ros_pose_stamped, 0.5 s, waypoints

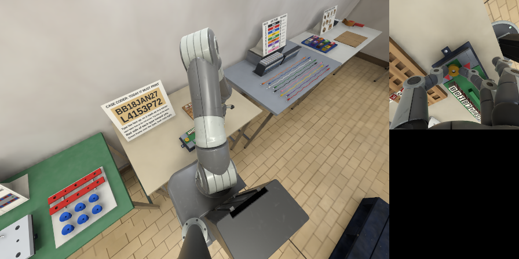R 423 -311 73, 0 0 -100, -87 50 0, 22, tips 0 -25 175, 30 94 176, 0 20 177, -30 95 176. Base. Camera 0 122 872, 46 -26 -85, -50 -87 0
pose: {position: {x: 0.4232, y: -0.3111, z: 0.0727}, orientation: {x: 0.502, y: -0.865, z: 0.002, w: 0.001}}
gripper: {position: 0.0217}
thumb: {thumb_x: 0.0000, thumb_y: -0.0247, thumb_z: 0.1748}
index: {index_x: 0.0303, index_y: 0.0941, index_z: 0.1759}
middle: {middle_x: 0.0000, middle_y: 0.0202, middle_z: 0.1768}
ring: {ring_x: -0.0303, ring_y: 0.0953, ring_z: 0.1756}
base: {forward: 0.0000, left: 0.0000, turn_left: 0.000}

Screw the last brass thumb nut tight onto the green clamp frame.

pose: {position: {x: 0.4236, y: -0.3097, z: 0.0733}, orientation: {x: 0.554, y: -0.833, z: 0.002, w: 0.001}}
gripper: {position: 0.0072}
thumb: {thumb_x: 0.0000, thumb_y: -0.0187, thumb_z: 0.1728}
middle: {middle_x: 0.0000, middle_y: 0.0102, middle_z: 0.1738}
ring: {ring_x: -0.0303, ring_y: 0.0943, ring_z: 0.1766}
